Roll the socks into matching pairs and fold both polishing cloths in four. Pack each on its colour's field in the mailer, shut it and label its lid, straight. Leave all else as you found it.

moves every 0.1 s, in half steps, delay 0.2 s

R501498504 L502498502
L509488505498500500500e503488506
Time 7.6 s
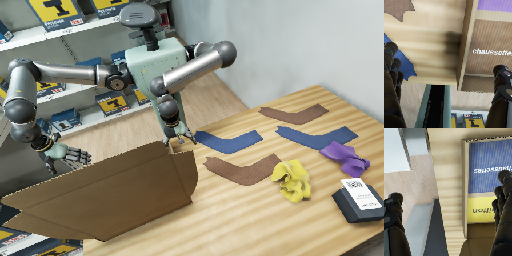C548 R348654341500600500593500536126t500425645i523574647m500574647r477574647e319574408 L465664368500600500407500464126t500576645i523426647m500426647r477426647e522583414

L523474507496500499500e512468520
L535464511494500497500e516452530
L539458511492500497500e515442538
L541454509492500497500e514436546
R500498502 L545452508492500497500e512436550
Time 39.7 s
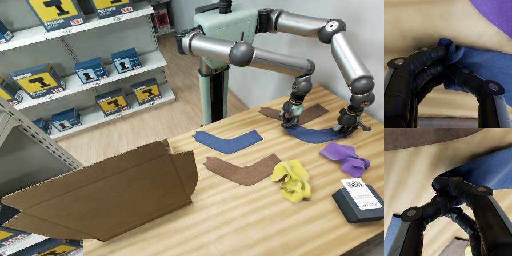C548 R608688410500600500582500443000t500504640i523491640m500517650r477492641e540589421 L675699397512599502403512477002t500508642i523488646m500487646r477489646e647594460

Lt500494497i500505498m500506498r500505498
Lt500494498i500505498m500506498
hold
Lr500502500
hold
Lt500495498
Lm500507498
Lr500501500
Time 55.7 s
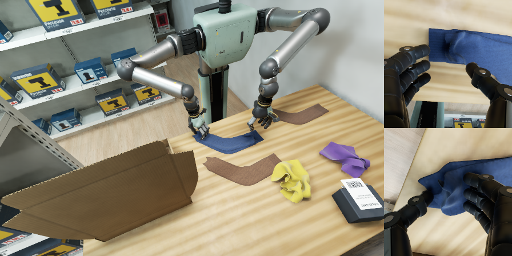C548 R487698410509599494583489446041t500470644i523529646m500529646r477528647e416595426 L565676397497600499409497458050t500535645i523467647m500467646r477467647e617577446

R506510499497500494500t500510498i500495499m500495499r500495499
R506510499t500509499i500495499m500495499r500495499
R506508501497500496500t500506500i500495500m500496500r500496500
R506506499497500494500i500496500m500496500r500496500
R506504499t500503501i500495500m500496500r500495500
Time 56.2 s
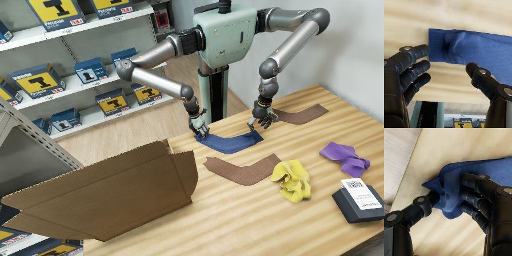C548 R488699409511599492583486446024t500482641i523523646m500524645r477523646e415596427 L565676397497600499409497458050t500535645i523467647m500467646r477467647e617577446

R506504501499500496500t500502501m500496500
R506504499499500496500t500502501i500496500m500496500r500496500
R506504499t500502501i500496500m500496500r500496500
R506504501498500498500t500502501
R504504501498500498500t500502501i500497500m500497500r500497500
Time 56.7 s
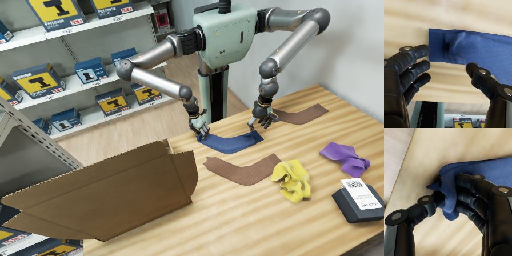C548 R490699408515598491583483447013t500487641i523517645m500518645r477517645e414596428 L565676397497600499409497458050t500535645i523467647m500467646r477467647e617577446

R502504502498500498500t500502501i500497500m500497500r500497500
R502504502t500502501m500497500
Rt500502500i500497499m500497499r500497499
Rt500502500i500496499m500496499r500496499
Rt500502500
Rm500497500
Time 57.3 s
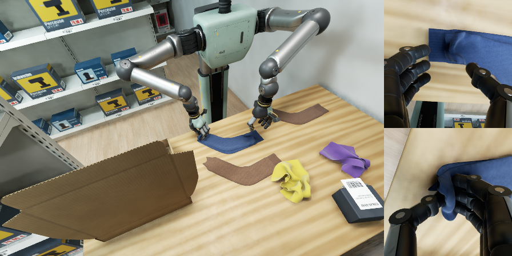C548 R491699408516598490583481447005t500491641i523512645m500514645r477512645e413597429 L565676397497600499409497458050t500535645i523467647m500467646r477467647e617577446

Rm500497500
Rt500502500i500498500
Rm500496499r500497500 L511492506500498500500
Ri500497500 L527484512500496500500
L540478515500494500500
Rt500503499 L548476516500492498500
Rm500496499r500497499 L552476517500490498500
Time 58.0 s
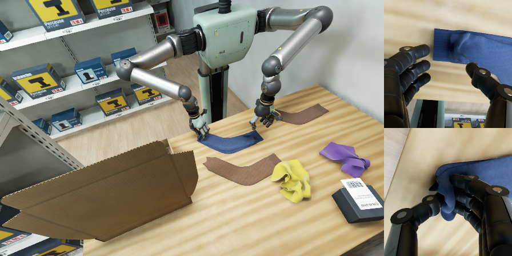C548 R491699408517598490583480447004t500492642i523511645m500513645r477511645e413597429 L570673398497600499411497455050t500535645i523467647m500467646r477467647e622575448

L554474517500490498500
R499500504503500504500 L558474518502490498500
R502494502509500511500 L560476518502490498500
R506488499512500518500i500498499 L566478521502488498500
R508482497512500520500m500495499 L570480521500488498500e538478533
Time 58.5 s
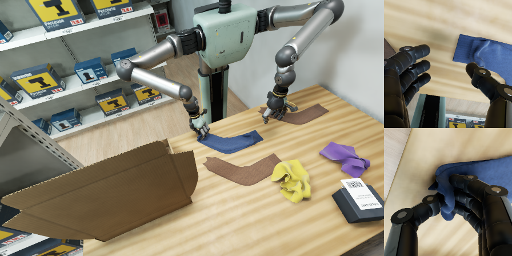C548 R490699408515599491583483447004t500492642i523510645m500513646r477510645e414596428 L583667402499600499415499448050t500535645i523467647m500467646r477467647e631571453

R510480497513500522500r500498500 L572482521500486498500e534468537
R508482499513500524500 L572484523500484500500e534476537
R510484497515500524500i500499500 L572486523500482500500e538488537
R513486496515500524500t500504499 L572488523500480500500
R517488492515500526500 L574488524500480500500
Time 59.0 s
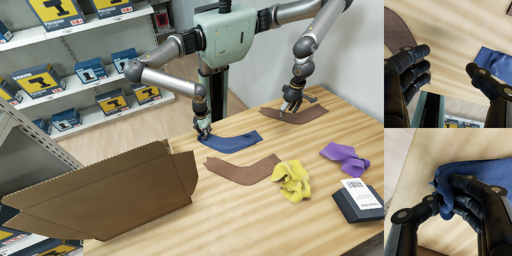C548 R492695407493600505584508446003t500492642i523509644m500512646r477509645e433591412 L604662408500600500423500436050t500535645i523467647m500467646r477467647e644565466

R519492492517500526500i500498500r500498500e603480455 L575490526500480500500
R519494490517500526500m500495499e612470460 L575492526500480500500
R520494488517500526500e613474468 L574490524500480500500
R520496488517500526500t500505498r500498499e612480476 L570492523500480500500
R517498490515500526500i500498500m500494498r500498499e619492483 L567494525502480498500
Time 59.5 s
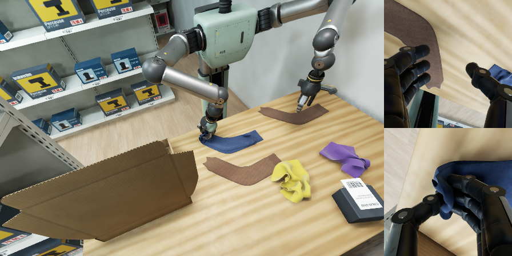C548 R496693405472594519579534449003t500492642i523508645m500512646r477508645e453586402 L622660413500600499436499424050t500535645i523467647m500467646r477467647e654565475

R517500490515500524500e614496491 L562494522500482498500
R517506492515500522500e613504499 L560496522500482500500
R517510492513500522500e608514504 L556496521500484500500
R515510490512500520500e606516510 L552494517500486500500
R511512491510500517500e597524515 L549496514500486498500
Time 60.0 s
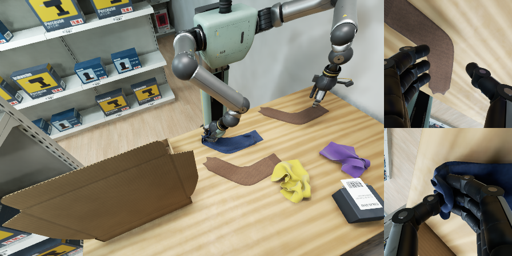C548 R501694402450580533567560457002t500492642i523506645m500512646r477507645e489584399 L642659419500600500451500413050t500535645i523467647m500467646r477467647e662566488

R511512493510500517500e586530517 L545498514500486498500
R508508497507498511500e559528514 L529498510
Re527512508 L509496505500498500500
R496500501500500500500
hold
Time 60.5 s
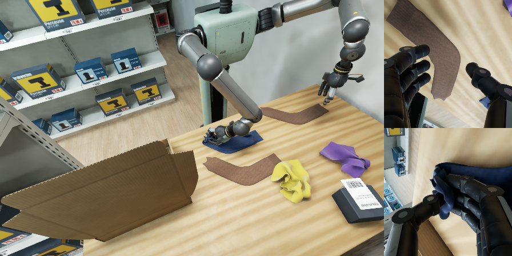C548 R504696400441571538560571462002t500492642i523506645m500512646r477507645e506589402 L652658422500600500459500409050t500535645i523467647m500467646r477467647e665567492

hold
hold
L498500500
R496500501 L496498499
hold
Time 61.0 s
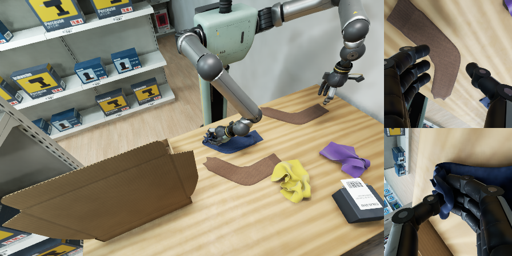C548 R504696400441571539559571462002t500492642i523506645m500512646r477507645e506589402 L651658422500600500459500409050t500535645i523467647m500467646r477467647e665567492

L496498499
hold
hold
R498498502497500496500
R498498500493500491500
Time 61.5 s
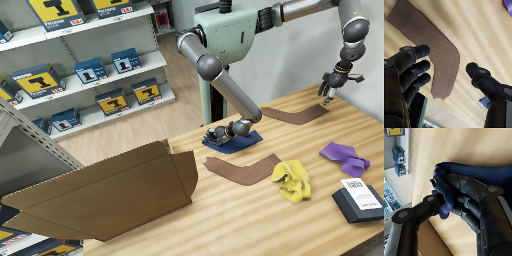C548 R504696400441571539560571462002t500492642i523506645m500512646r477507645e506589401 L651658421500600500459500409050t500535645i523467647m500467646r477467647e665567491

R498498500492500487500t500503499i500501500m500496499r500499500
R498500500492500485500t500498501i500504501m500499500r500503501
R500500500490500483500t500495502i500506501m500500501r500505501
R500500500488500482500t500493502i500506501m500501500r500506501
R502498498488500482500t500494502i500504501r500504501
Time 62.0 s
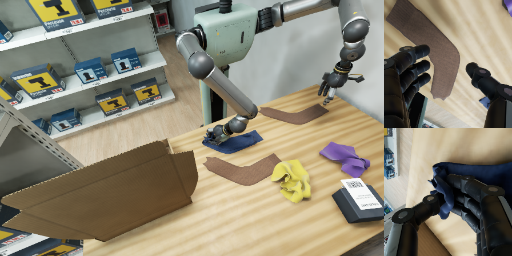C548 R504696399450580533567560457005t500490643i523509646m500512647r477509646e495584399 L651658421500600500459500409050t500535645i523467647m500467646r477467647e665567491

R502498498488500480500t500494502i500503501m500501500
R502496498488500480500t500496501i500503501m500503500r500503501
R502498500488500480500t500498500i500502500m500502500r500502500e446496499
R504498499488500480500t500496500i500505500m500505500r500505500e434504499
R504498497486500480500t500500499i500501500m500501500r500501500e429510501
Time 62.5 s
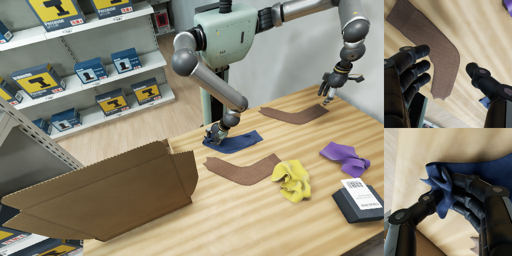C548 R505696398463590524575544451013t500483645i523514647m500514647r477514647e483579399 L651658421500600500459500409050t500535645i523467647m500467646r477467647e665567491

R504498497486500480500t500497500i500504500m500504500r500504500
R504496499488500480500t500499500i500501500m500501500r500501500
R504496501488500480500t500495500i500505500m500505500r500505500e438510508
R500494502488500480500t500499500i500501500m500501500r500501500e430520511
R493486505488500482500t500496500i500504500m500504500r500504500
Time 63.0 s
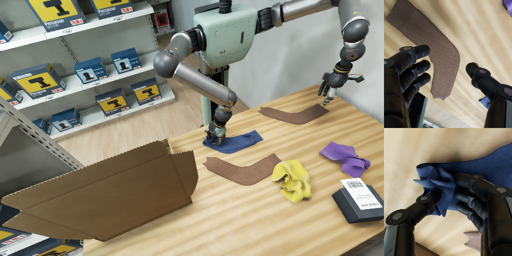C548 R507696397480597513582524447019t500481645i523517647m500518647r477518647e466580400 L651658421500600500459500409050t500535645i523467647m500467646r477467647e665567491

R491476505488500482500t500499500i500501500m500501500r500501500
R491470507490500483500t500495500i500504500m500504500r500504500
R489468509492500485500t500499500i500501500m500501500r500501500e440500524
R489466509492500487500t500496500i500504500m500504500r500504500e444506525
R489470509491500489500t500495500i500505500m500505500r500505500e452502524
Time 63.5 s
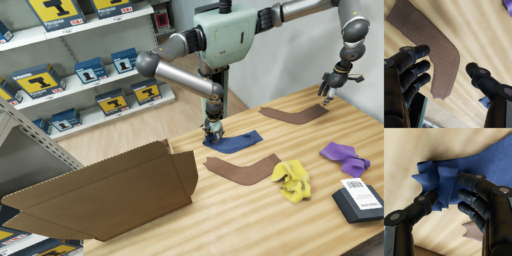C548 R506690398498600502584503446028t500476645i523522647m500522647r477522647e444581407 L651658421500600500459500409050t500535645i523467647m500467646r477467647e665567491

R493482507i500505500r500505500
hold
hold
hold
R493500505499500496500t500499500i500501500m500501500r500501500
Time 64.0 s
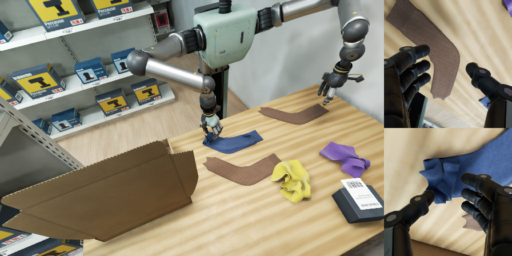C548 R505686399503600498584496446037t500472645i523527647m500527647r477527647e437581410 L651658421500600500459500409050t500535645i523467647m500467646r477467647e664567491

R485500510495500491500t500499500e457522521
R480502514492500487500t500496500i500503500m500503500r500503500e446532531
R480506514492500487500t500499500i500501500m500501500r500501500e447530533
R485510510492500487500t500496500i500504500m500504500r500504500
R489512511492500487500t500499500i500501500m500501500r500501500 L500498502
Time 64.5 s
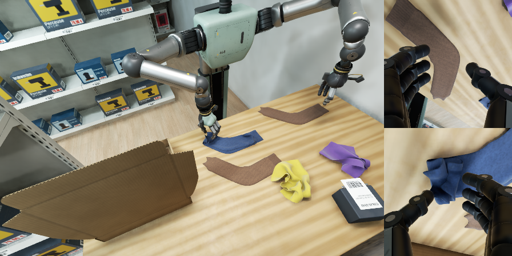C548 R502686401510599494584489446041t500470645i523528647m500528647r477529647e430585414 L651658421500600500459500409050t500535645i523467647m500467646r477467647e665567491

R491514509492500485500t500496500i500504500m500504500r500504500
R493516507490500485500t500495500i500504500m500504500r500504500
R493522507490500487500e461534537
R495524505492500487500e467530534
R496528501493500489500e476524527
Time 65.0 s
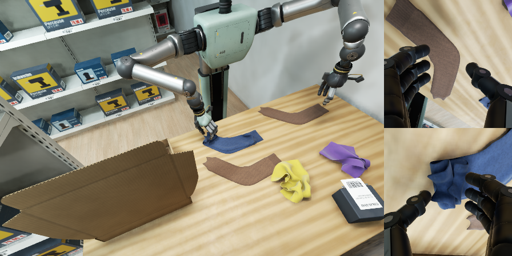C548 R500691402523596486581473448049t500466645i523532647m500532647r477533647e417592425 L651658421500600500459500409050t500535645i523467647m500467646r477467647e664567491

R500528500493500489500t500502500i500498500m500498500r500498500
R502518500493500489500i500498500r500498500
R504506499493500491500t500506499i500497499m500496499r500497499
R506506497493500489500t500509498i500495499m500495499r500495499
R509506495492500487500t500508499
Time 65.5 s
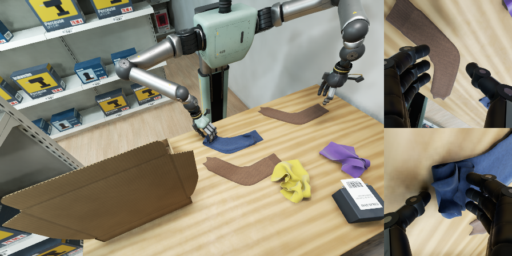C548 R499696402532592479578462450047t500467644i523532647m500532647r477532647e410598433 L651658421500600500459500409050t500535645i523467647m500467646r477467647e664567491

R506506497492500487500t500508499i500494500m500495500r500494500
R504502501492500487500t500504500m500496500
R502502500492500485500t500505500i500495500m500494500r500495500
R504502501490500485500t500502501i500496500r500496500
R504502501490500485500t500505499i500495499m500495499r500495499
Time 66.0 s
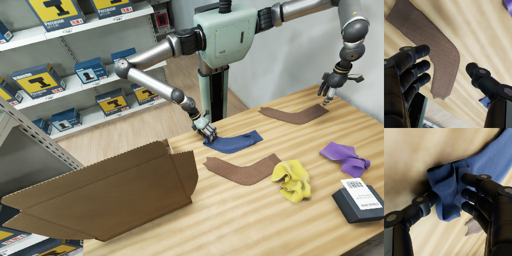C548 R501697401542587473573450453029t500478643i523525646m500525646r477525646e405600440 L651658421500600500459500409050t500535645i523467647m500467646r477467647e664567491

R502500500492500485500t500502501r500496500
R502500502492500485500t500504499i500495499m500495499r500495499
R502500502492500487500t500501500i500497500m500497500r500497500
R500500502491500489500t500504500i500496500m500496500r500497500
R500498502491500489500t500502500i500498500m500498500
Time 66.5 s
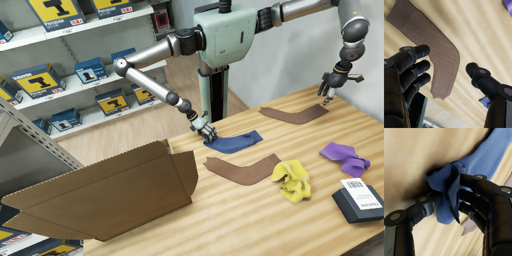C548 R502698401552579467566438457019t500483642i523520645m500520645r477520645e402601446 L651658421500600500459500409050t500535645i523467647m500467646r477467647e664567491

R500498502493500489500t500505500i500497500m500497500r500497500
R500500502495500491500t500505499i500497500m500496500r500496500
R500500502497500494500i500497500
Rt500504499i500496500m500496500r500496500
R500498502498500500500t500504499m500496499r500496499
